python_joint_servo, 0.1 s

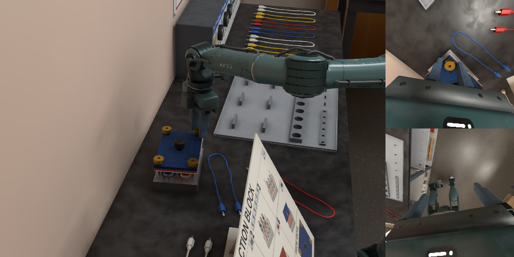R joints 107 40 -70 106 -67 115 -107, 382 -165 327, 0 0 -100, 0 -100 0, 110. L joints 30 100 -45 76 102 -78 -104, 310 665 98, 0 0 -100, -99 -12 0, 35. Torso joints 406. Base. Camera -882 1143 889, 79 -31 -52, -35 -94 2
right.servo_j([1.868, 0.705, -1.220, 1.844, -1.172, 2.012, -1.871])
right.gripper.move(0.110)
left.servo_j([0.529, 1.742, -0.783, 1.320, 1.775, -1.370, -1.823])
left.gripper.move(0.035)
torso.move(0.406)
base.move(0.000, 0.000, 0.000)

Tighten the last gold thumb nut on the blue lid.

left.servo_j([0.513, 1.742, -0.769, 1.316, 1.777, -1.371, -1.333])
